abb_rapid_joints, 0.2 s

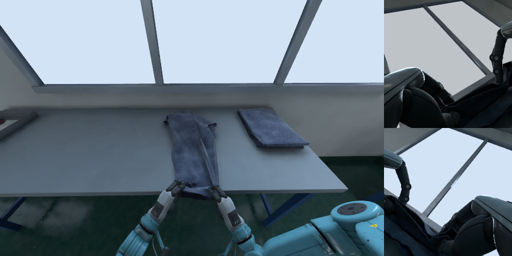R joints 51 37 -123 106 -82 -86 127, 387 -78 28, 81 40 -43, 40 16 90, 0, tips 14 40 124, 21 54 126, 4 54 125. L joints -15 12 -23 106 -20 20 25, 399 44 30, 72 -51 -47, -42 21 -88, 3, tips 17 -41 123, 22 -59 125, 4 -58 124. Torso joints 291. Base. Head 0 40. Camera 159 0 556, 77 0 -64, 0 -100 0
T_ROB_R: MoveAbsJ [51.4,37.0,-122.7,106.1,-81.7,-86.4,126.8], vmax, fine, tool0;
T_ROB_R: g_MoveTo 0.0;
T_ROB_R: Set_thumb [14.3,40.1,124.3];
T_ROB_R: Set_index [21.4,54.3,126.0];
T_ROB_R: Set_middle [3.9,54.3,125.4];
T_ROB_L: MoveAbsJ [-14.9,12.0,-22.8,105.6,-19.6,20.3,24.9], vmax, fine, tool0;
T_ROB_L: g_MoveTo 2.7;
T_ROB_L: Set_thumb [16.6,-40.5,122.6];
T_ROB_L: Set_index [21.6,-58.7,125.2];
T_ROB_L: Set_middle [4.0,-57.7,124.4];
Set_torso [290.9];
Set_base [0.0,0.0,0.0];
Set_head [0.0,40.0];

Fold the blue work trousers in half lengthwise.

T_ROB_R: MoveAbsJ [51.9,37.4,-122.4,107.0,-81.3,-86.0,126.3], vmax, fine, tool0;
T_ROB_R: g_MoveTo 8.7;
T_ROB_R: Set_thumb [15.3,35.0,123.9];
T_ROB_R: Set_index [20.9,58.5,124.9];
T_ROB_R: Set_middle [3.9,58.9,125.0];
T_ROB_L: MoveAbsJ [-14.5,12.3,-23.2,106.7,-19.5,19.0,25.2], vmax, fine, tool0;
T_ROB_L: g_MoveTo 22.6;
T_ROB_L: Set_thumb [14.7,-26.6,125.1];
T_ROB_L: Set_index [21.1,-63.8,125.3];
T_ROB_L: Set_middle [4.0,-64.2,125.8];
Set_base [0.1,0.0,0.0];
